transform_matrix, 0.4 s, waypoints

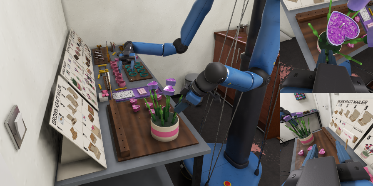R 593 -235 216, 42 86 -29, 90 -44 0, 57. L 509 195 178, 36 -46 -81, -66 -74 13, 11. Base. Camera 899 829 660, -30 -83 -48, -93 37 -6
right matrix: 0.130 0.897 0.422 0.593 0.259 -0.441 0.859 -0.235 0.957 -0.002 -0.290 0.216; gripper: 0.057
left matrix: 0.657 -0.662 0.359 0.509 -0.490 -0.738 -0.464 0.195 0.572 0.129 -0.810 0.178; gripper: 0.011
base: 0.000 0.000 0.000

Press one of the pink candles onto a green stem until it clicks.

right matrix: 0.131 0.897 0.422 0.593 0.260 -0.441 0.859 -0.235 0.957 -0.003 -0.291 0.215
left matrix: 0.660 -0.664 0.351 0.509 -0.500 -0.737 -0.455 0.195 0.561 0.125 -0.819 0.176; gripper: 0.026
